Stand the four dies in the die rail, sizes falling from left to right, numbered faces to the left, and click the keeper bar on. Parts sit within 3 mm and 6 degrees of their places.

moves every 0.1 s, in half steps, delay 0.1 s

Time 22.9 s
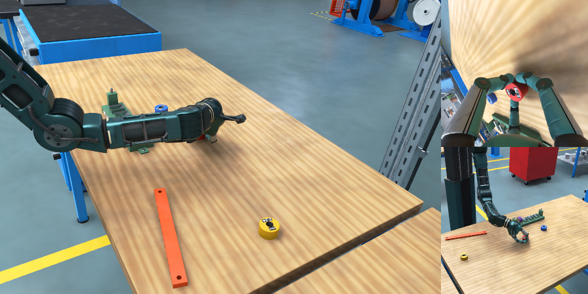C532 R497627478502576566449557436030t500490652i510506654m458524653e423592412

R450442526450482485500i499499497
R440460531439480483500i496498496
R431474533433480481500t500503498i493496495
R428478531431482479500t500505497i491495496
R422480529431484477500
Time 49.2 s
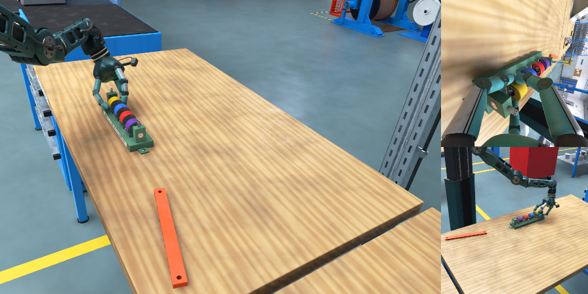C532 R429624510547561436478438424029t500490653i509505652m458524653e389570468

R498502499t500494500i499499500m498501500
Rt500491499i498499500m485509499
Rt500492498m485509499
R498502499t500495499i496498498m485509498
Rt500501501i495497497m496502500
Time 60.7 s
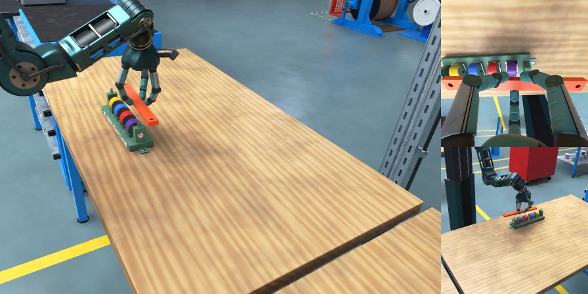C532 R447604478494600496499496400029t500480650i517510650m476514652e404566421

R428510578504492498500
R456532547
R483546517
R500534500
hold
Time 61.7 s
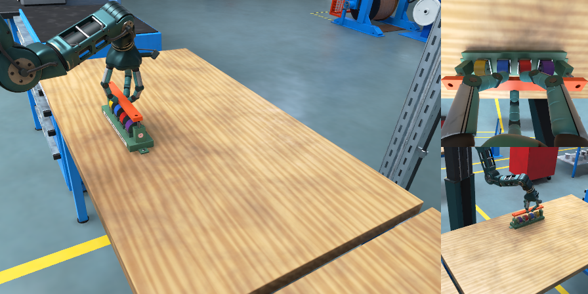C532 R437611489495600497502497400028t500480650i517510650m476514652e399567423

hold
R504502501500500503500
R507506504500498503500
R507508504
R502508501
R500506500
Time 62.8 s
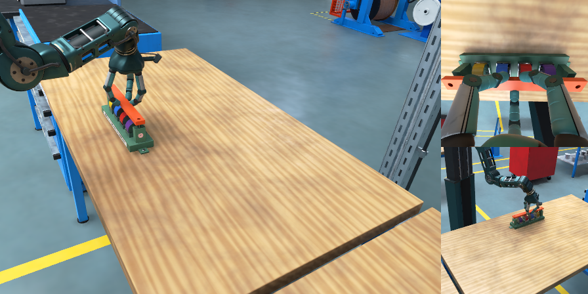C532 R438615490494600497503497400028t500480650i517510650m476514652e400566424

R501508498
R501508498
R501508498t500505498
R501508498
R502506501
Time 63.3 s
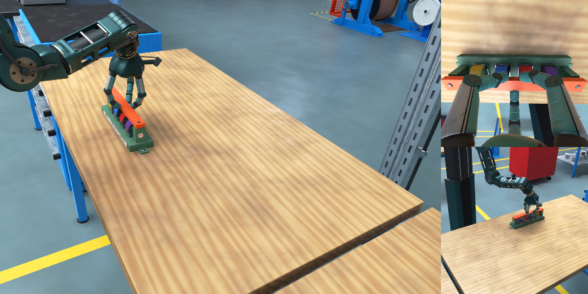C532 R438617490494600497503497400028t500480650i517510650m476514652e400566424

R502508501
R500510500
R500510500
R501510498i492495496
R502500501
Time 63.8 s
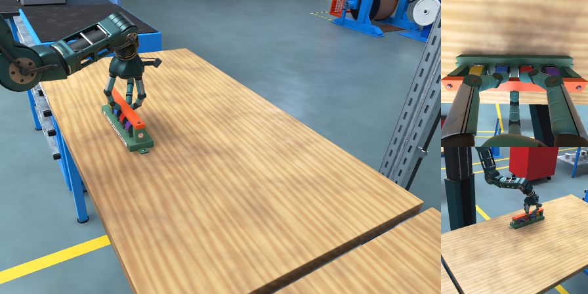C532 R438617490494600498503498400027t500481649i516509649m476514652e400566424

hold
hold
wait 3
R503500500
R501498498
hold
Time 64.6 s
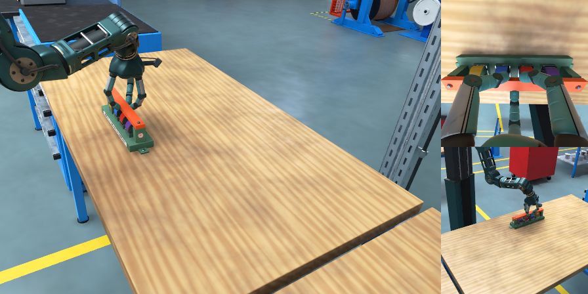C532 R438617490494600497503497400027t500481649i516509649m476514652e400566424

R501496498
Rt500504498m516491493
hold
Rt500503498
hold
Rt500504498
hold
Rm517490492
hold
Rm516491493
Rt500499500i498499498m511494495
Rt500489502i509505502m500500499
Rt500482503i516509503m492505500
Rt500483503i517510503m491505500
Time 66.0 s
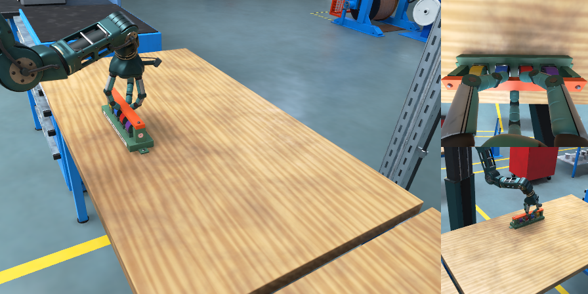C532 R438617490494600497503497400036t500474651i520512650m474515652e400566424

Rt500491501i511506501m492505500
R500502500m496502500
Ri501501500
R499496502
R499476502
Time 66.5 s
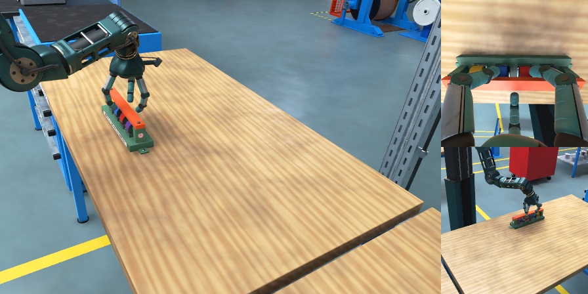C532 R439617490494600497503497400062t500461652i534520652m466520652e400566424

R497450500
R494426492
R487414481
R477414465
R466424453
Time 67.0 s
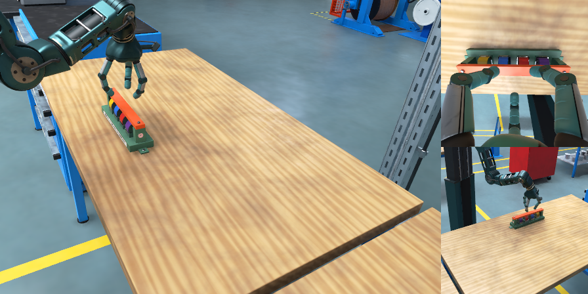C532 R437601487494600498503498400062t500461652i534520652m466520652e400566424

R464442449
R470460454
R483480473
R495492491
R500500500
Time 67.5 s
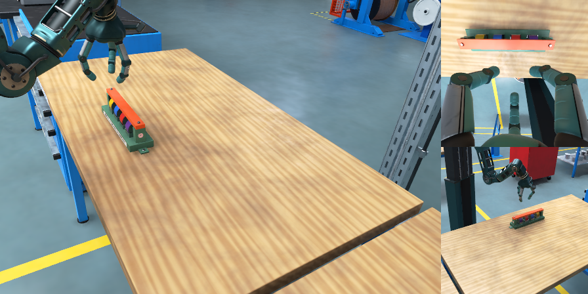C532 R430589477494600498503498400062t500461652i534520652m466520652e398568420

hold
hold
hold
hold
hold
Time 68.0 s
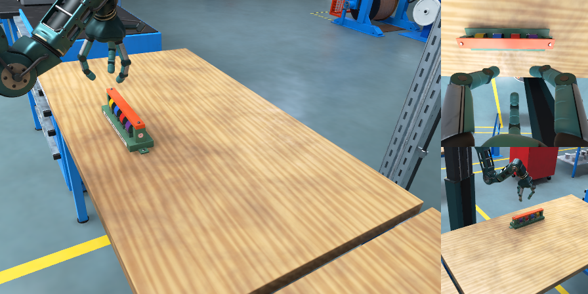C532 R430589477494600497503497400062t500461652i534520652m466520652e398568420

hold
hold
hold
hold
hold
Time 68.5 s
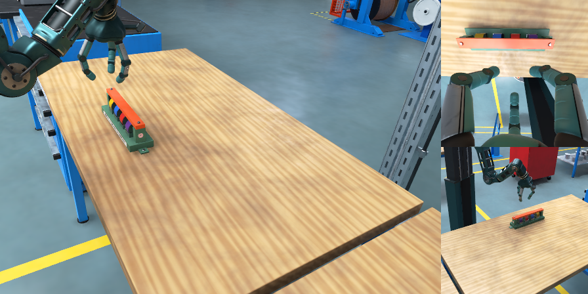C532 R430589478494600497503497400062t500461652i534520652m466520652e398568420

hold
hold
hold
hold
hold
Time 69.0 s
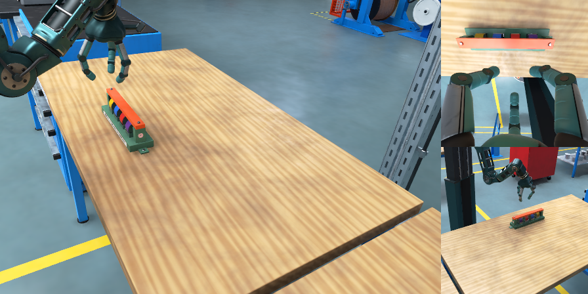C532 R430589477494600497503497400062t500461652i534520652m466520652e398568420

done
